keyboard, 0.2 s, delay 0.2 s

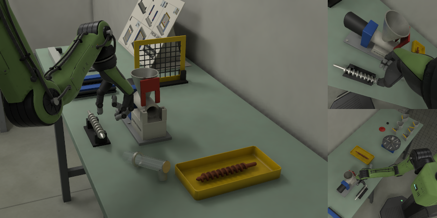R -141 522 1025, -34 93 -13, 91 36 22, 34, tips 15 22 124, 24 71 125, 6 71 125, -10 40 66. Camera 615, 1 45 90, 100 -1 0

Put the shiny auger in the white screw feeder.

> a7 f5 w9 q2 j1 x1
